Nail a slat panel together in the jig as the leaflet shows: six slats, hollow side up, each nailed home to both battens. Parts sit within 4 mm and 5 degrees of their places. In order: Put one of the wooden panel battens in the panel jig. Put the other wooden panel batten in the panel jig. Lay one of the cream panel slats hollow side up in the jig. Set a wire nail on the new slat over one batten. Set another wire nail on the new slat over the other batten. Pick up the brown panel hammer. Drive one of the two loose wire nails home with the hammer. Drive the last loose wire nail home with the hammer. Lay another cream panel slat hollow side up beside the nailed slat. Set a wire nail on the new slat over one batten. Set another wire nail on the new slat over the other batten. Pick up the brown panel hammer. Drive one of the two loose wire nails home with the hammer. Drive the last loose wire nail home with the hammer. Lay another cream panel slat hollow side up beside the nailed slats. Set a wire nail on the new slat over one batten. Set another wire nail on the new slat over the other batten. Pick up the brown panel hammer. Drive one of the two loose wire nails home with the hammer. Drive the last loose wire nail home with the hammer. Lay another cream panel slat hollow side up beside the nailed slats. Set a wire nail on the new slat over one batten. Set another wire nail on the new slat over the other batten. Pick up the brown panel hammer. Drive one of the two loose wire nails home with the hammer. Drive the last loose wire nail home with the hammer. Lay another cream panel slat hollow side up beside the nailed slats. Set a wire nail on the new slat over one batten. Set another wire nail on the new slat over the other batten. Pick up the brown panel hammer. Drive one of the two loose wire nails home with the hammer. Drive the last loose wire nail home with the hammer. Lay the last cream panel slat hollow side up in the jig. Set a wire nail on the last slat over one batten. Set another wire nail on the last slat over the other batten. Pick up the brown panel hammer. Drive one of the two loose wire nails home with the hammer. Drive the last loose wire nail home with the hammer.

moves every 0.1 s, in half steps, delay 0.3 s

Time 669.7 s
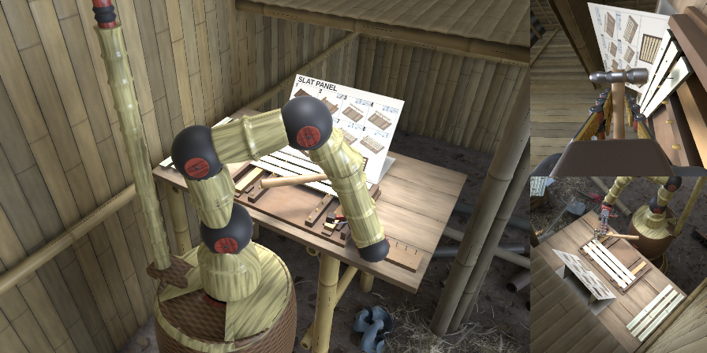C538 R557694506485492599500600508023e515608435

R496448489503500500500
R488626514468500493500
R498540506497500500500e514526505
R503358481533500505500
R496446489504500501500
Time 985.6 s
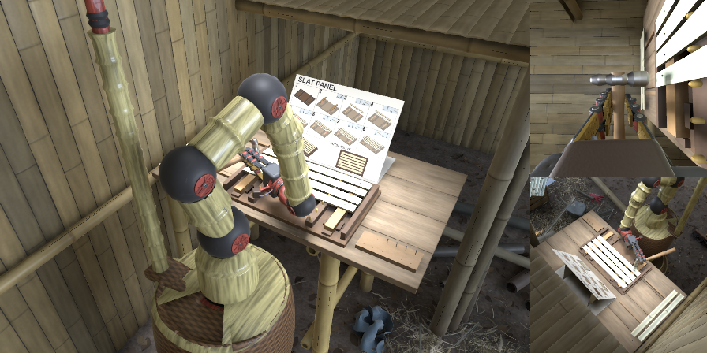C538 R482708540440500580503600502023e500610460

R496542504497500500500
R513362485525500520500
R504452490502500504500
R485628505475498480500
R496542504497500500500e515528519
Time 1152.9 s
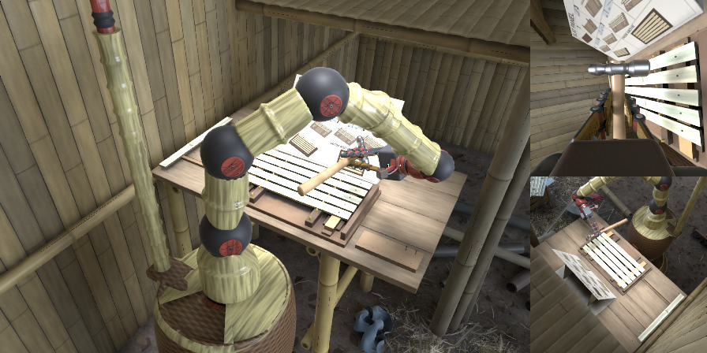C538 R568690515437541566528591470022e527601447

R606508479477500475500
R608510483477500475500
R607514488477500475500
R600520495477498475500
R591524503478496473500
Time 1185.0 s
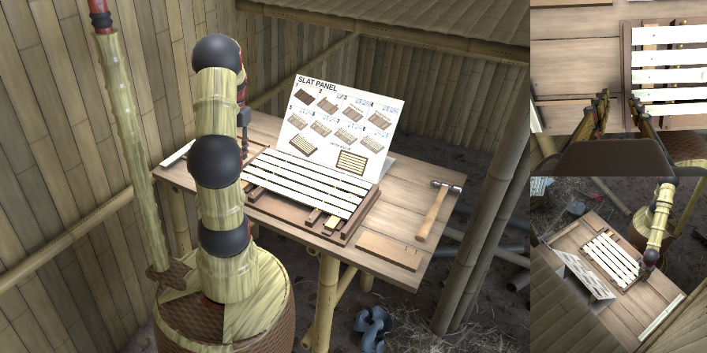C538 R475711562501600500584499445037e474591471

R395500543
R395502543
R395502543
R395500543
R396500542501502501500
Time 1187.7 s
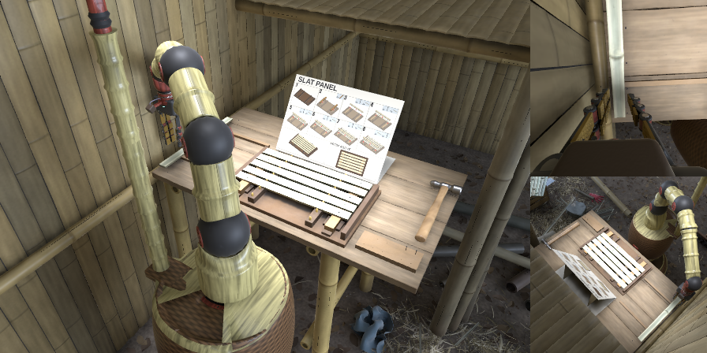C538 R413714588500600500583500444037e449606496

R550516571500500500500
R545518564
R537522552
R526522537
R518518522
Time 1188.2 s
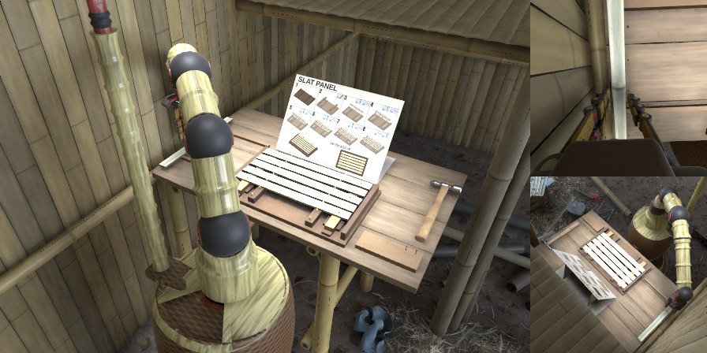C538 R424718605500600499583500445037e452615509

R509508508
R501498501
hold
hold
hold
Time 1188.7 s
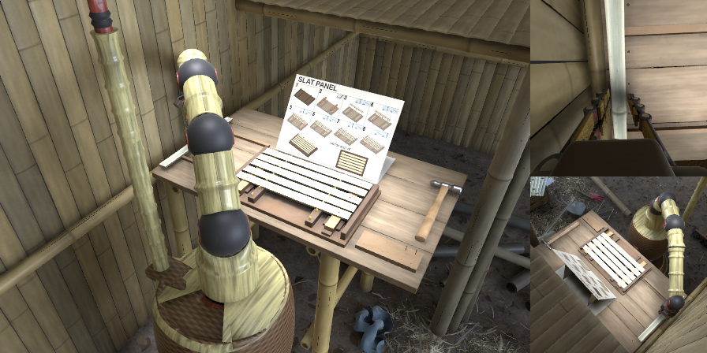C538 R431724615500600499583500445037e454622517

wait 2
R503502497
R504510496
R502514494
R501512496
hold
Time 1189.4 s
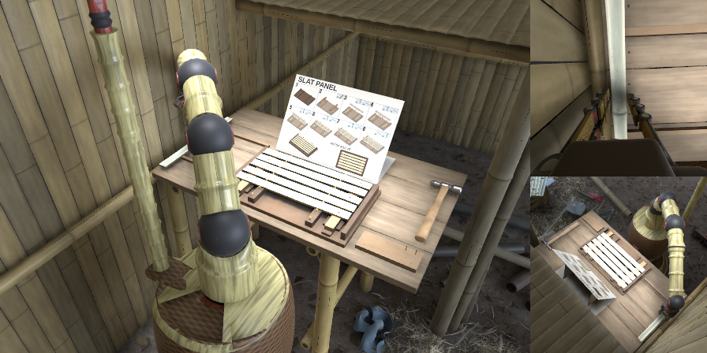C538 R431724615500600500583500445037e454622517

hold
R500496497500500500463
hold
hold
hold
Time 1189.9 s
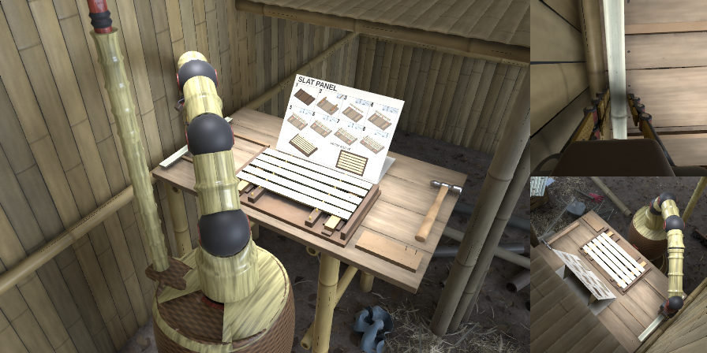C538 R431727614500600500583500445037e454623517

hold
hold
hold
hold
hold
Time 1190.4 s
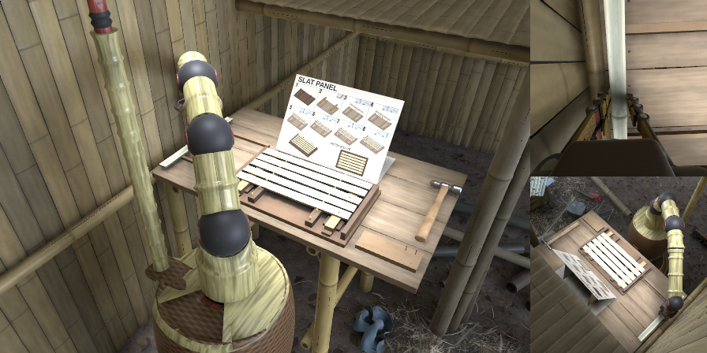C538 R431727614500600499583500445032e454623517

hold
R500476497
R497458492
R487444470501502501500
R472446444500504500500
R461446423500506500500
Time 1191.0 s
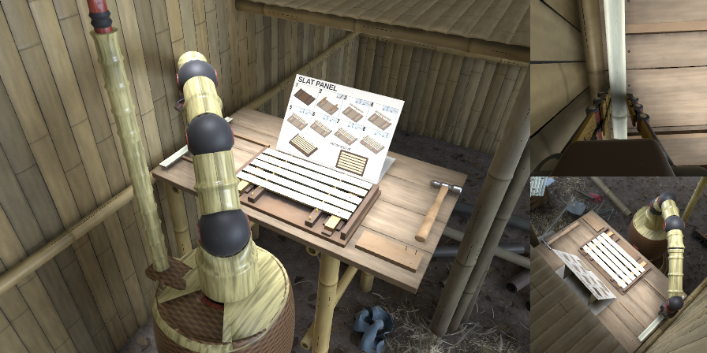C538 R431726614500600499583500445031e454623517

R463452412499510499500
R489460407499516499500
R524470409497522500500
R560482420499526501500
R584490432499530501500
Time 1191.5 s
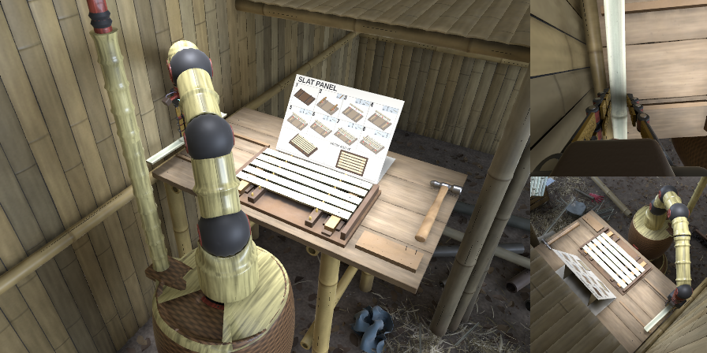C538 R424714600500600501581500441031e452610503

R595494440497532500500
R595496440497530497500
R594498442499530499500
R595498440499530499500
R597496442499530499500
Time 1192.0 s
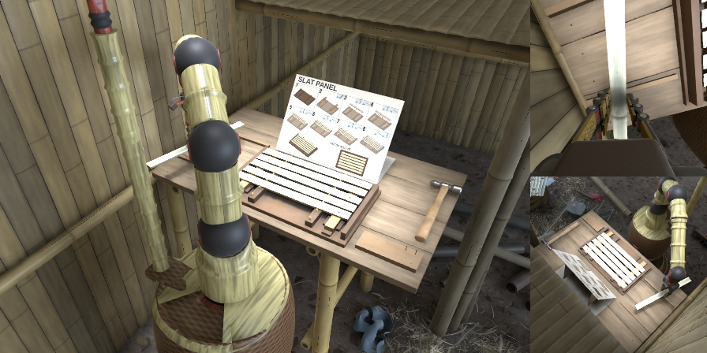C538 R439710580499600501564501423031e461597486

R594496442499530499500
R594496442500530497500
R594496442500528497500
R594496439499528499500
R592496438499530499500
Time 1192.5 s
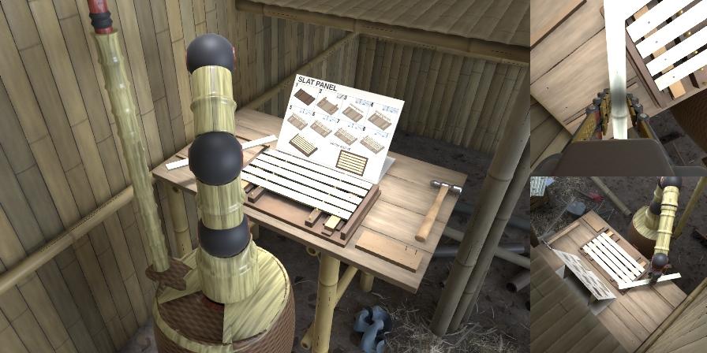C538 R464710566499600500541501409031e471591473

R584496438497532497500
R574496437497534497500
R567496439499536499500
R561496439500538497500
R558496437500538497500
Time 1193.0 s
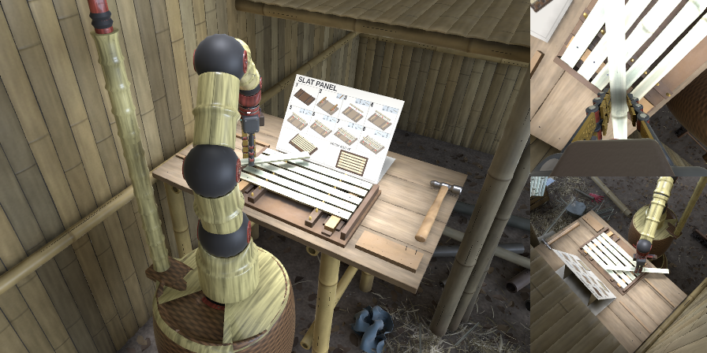C538 R487710550499600500515501401031e477587460

R556496437499536499500
R558498437499536499500
R556498437497538497500
R550500435497538497500
R540500434499536499500
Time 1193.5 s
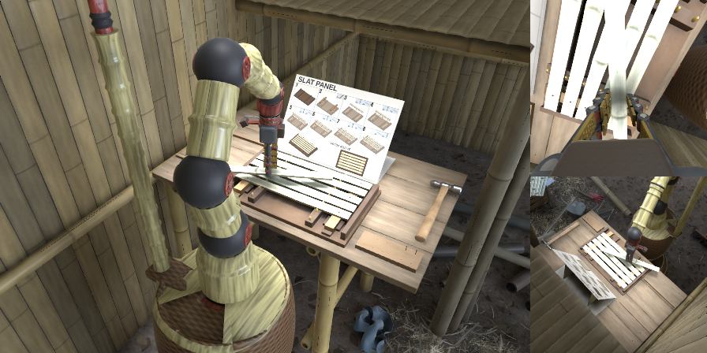C538 R503710534499600501482501402031e478585448

R519508427499530499500
R500516425499526499500
R492524445499516499500
R495526472
R501516493
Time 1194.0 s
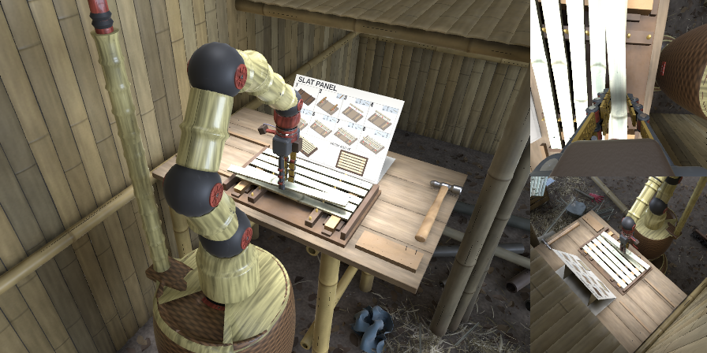C538 R514711517499600501451500413031e476584438

hold
R500496497
hold
hold
hold
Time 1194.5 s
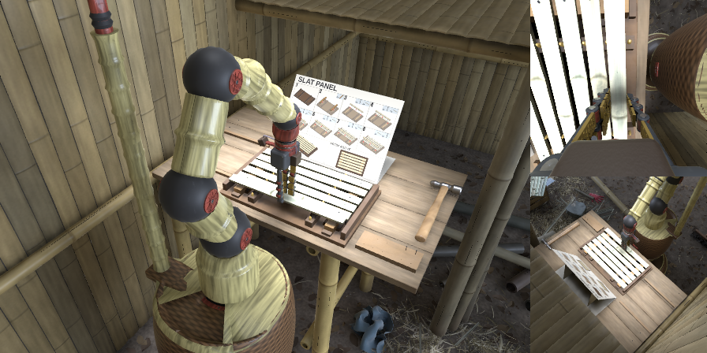C538 R514716510500600500445500416031e475585436

R501498499
hold
hold
hold
R498504496500502500500
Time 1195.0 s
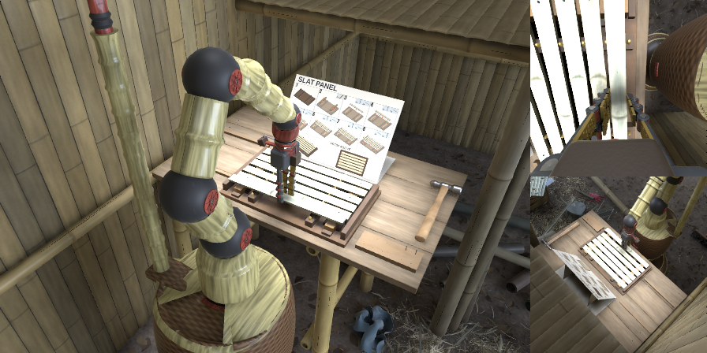C538 R513716510500600500445500416031e475585435

R500510494
R500512494
R500510497
R499506499
hold
hold
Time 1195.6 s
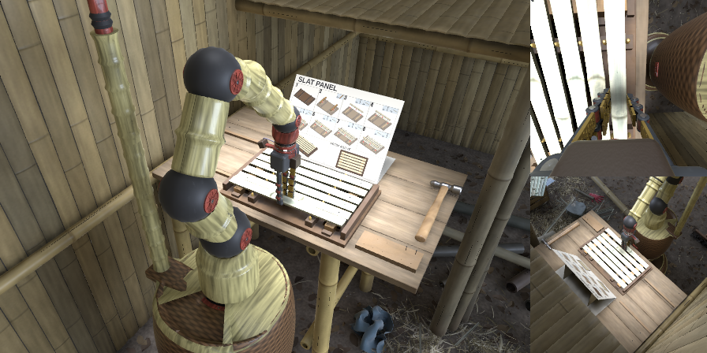C538 R513719510500600500444499417031e475585436

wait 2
R497502500500500500515
R497500500500500500506
Re497518497
Re499518499
hold
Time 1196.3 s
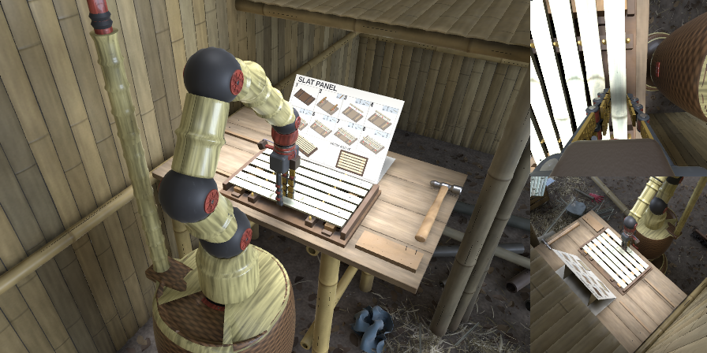C538 R513719510501600500444500417031e475585436

hold
hold
hold
R500502497
hold
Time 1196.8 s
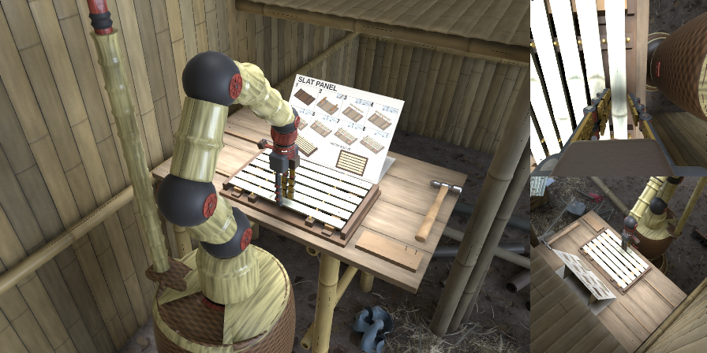C538 R513719510501600500444500417037e475587435

hold
R504482496
R514462491500496503474
R536460484503484500500
R555474474506470500500
R569490467506464500500
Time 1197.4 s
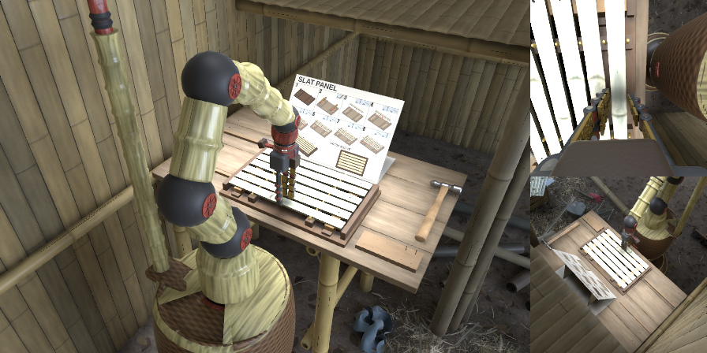C538 R514717510500600500445500417037e474587435

R577496464507462498500e502504504
R578498463505462497500
R580498461507462495500
R580498464507462495500
R580500464508462497500
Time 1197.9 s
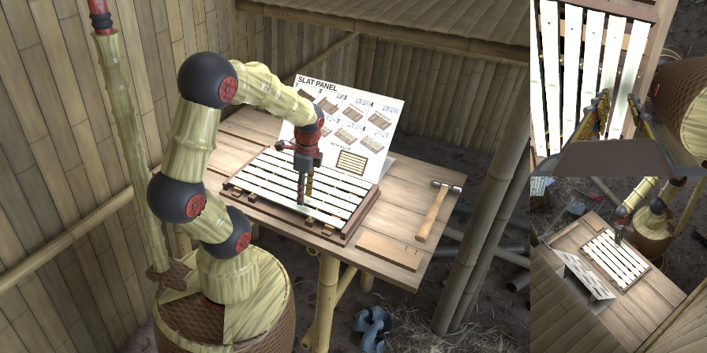C538 R530713502499600506470505405037e473586432

R578500463507462498500
R580498461505462497500
R580498461507460495500
R578500463507460495500
R578500463507462495500
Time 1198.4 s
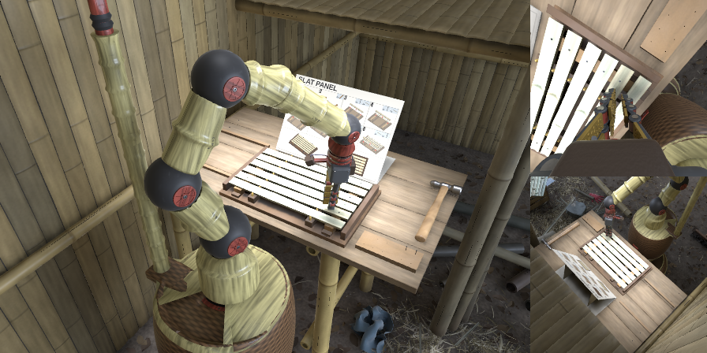C538 R551713493497599512504512401011e478587436

R580498464505462497500
R580498464507462498500
R577498464508462497500
R576500463507462495500
R577498464507462495500
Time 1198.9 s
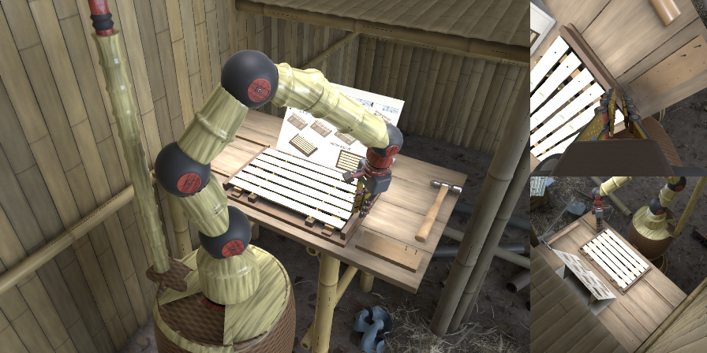C538 R572713483494598517539518410011e491588440

R577498464505462497500
R577498464507462495500
R570500463508462497500
R560506462507466498500
R532522461503478497500
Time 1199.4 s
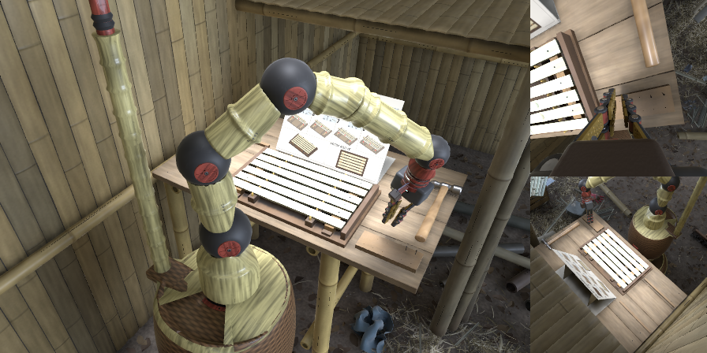C538 R593713474488597521568523430011e510593441

R502540459500490497500
R484540467500498497500
R486532480
R492524491
R496520496
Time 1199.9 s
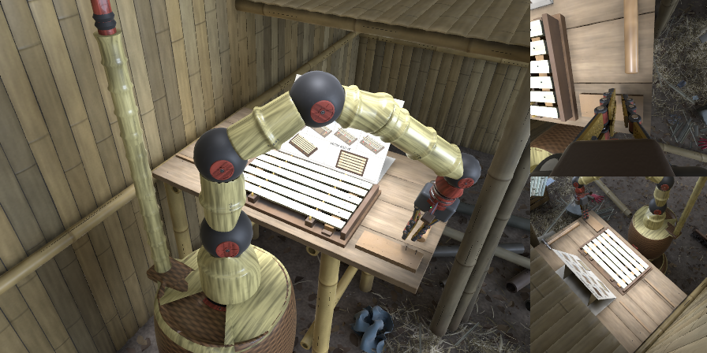C538 R603720463485596522581525447011e523599439

R499510499
hold
hold
hold
R497496500
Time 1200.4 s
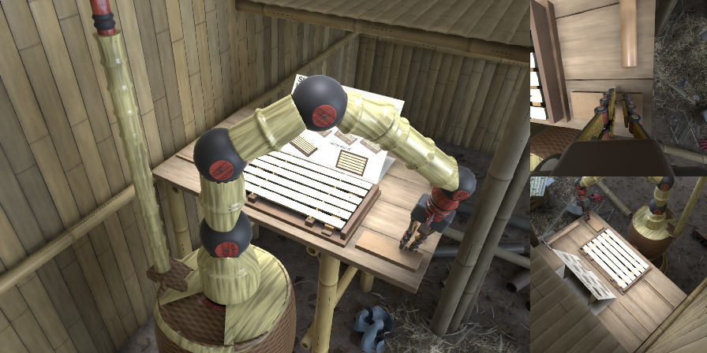C538 R602726462485596522581524447011e524601438

hold
hold
hold
hold
R494496500
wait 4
R497496500500500500489
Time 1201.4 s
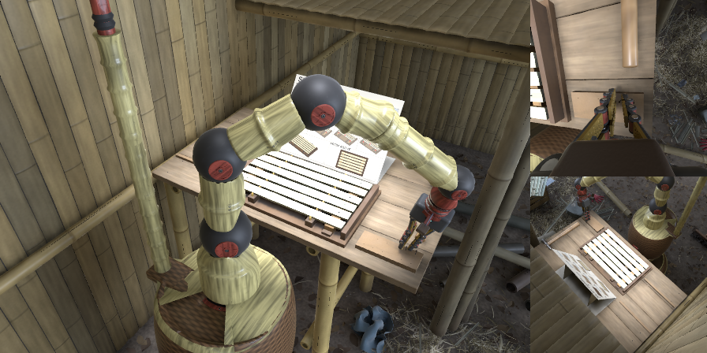C538 R601725462485597522581524447011e524600438

hold
hold
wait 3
R497496500
hold
hold
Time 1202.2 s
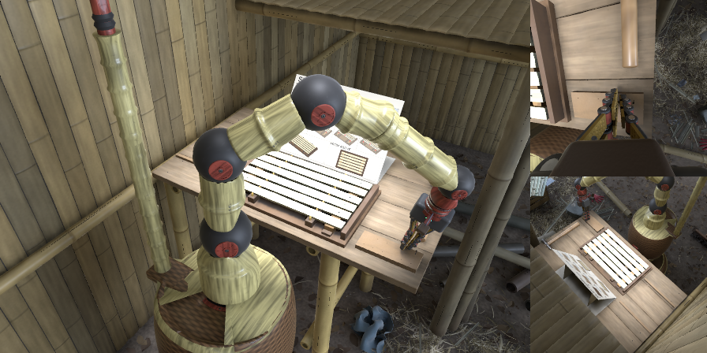C538 R601725462485597522581524447003e524600438

hold
R497486500
R497474500
R497462500
R494454500
R485438508
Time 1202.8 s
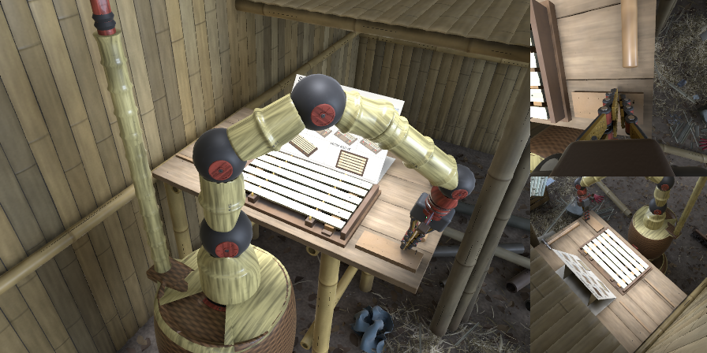C538 R601724462485597522581524447002e524600438

R469428518
R440446532499500499500
R416476546
R404496554499498499500
R404498554
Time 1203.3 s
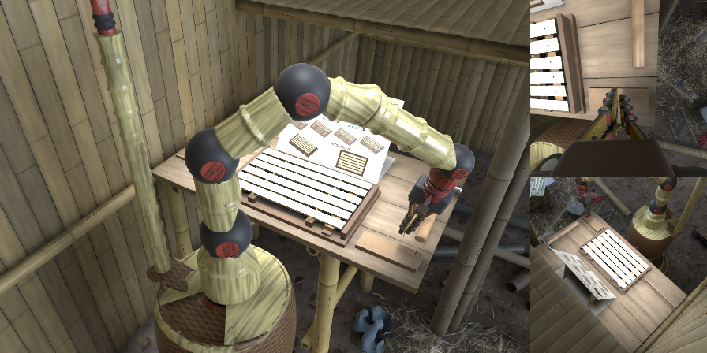C538 R597710465486597522581523446002e516595438

R404498554500500500500
R404496554500500500500
R403496553499500499500
R403496553
R404498554500500500500
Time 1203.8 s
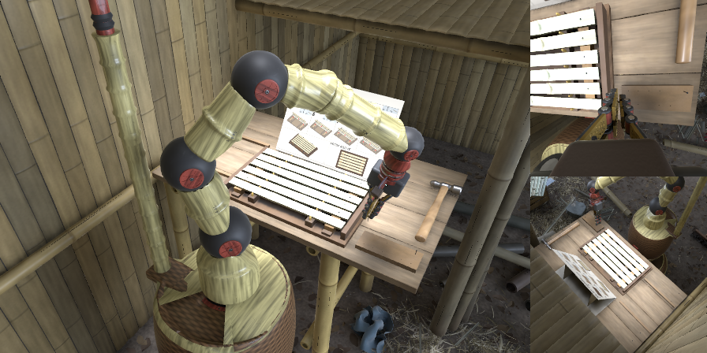C538 R572709479488597520582521446002e496589439

R404498554500500500500
R406498555501500499500
R406496553501500499500
R406496553500500500500
R406498553
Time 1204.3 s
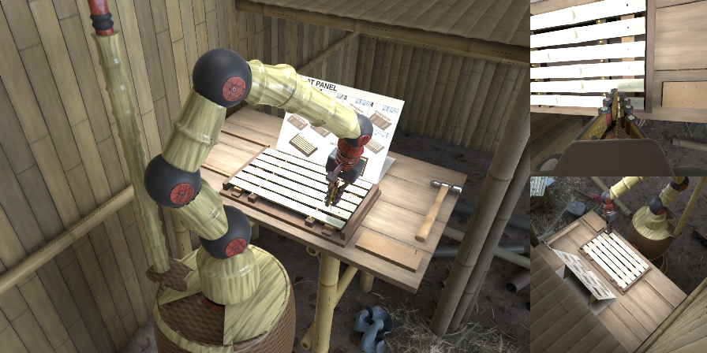C538 R550709492490598518582518446002e479586436

R407498554500498500500
R407498554
R407496554500500500500
R407496554
R407496554501500501500
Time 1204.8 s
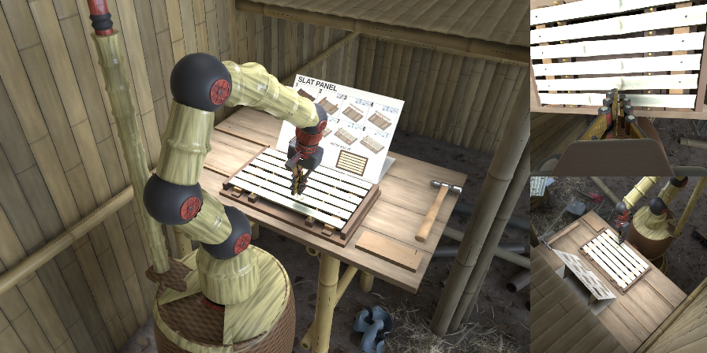C538 R522709508493598517583515446002e470585429

R406498553500500500500
R406498553
R407498554
R412498551501500501500
R423500544500500500500
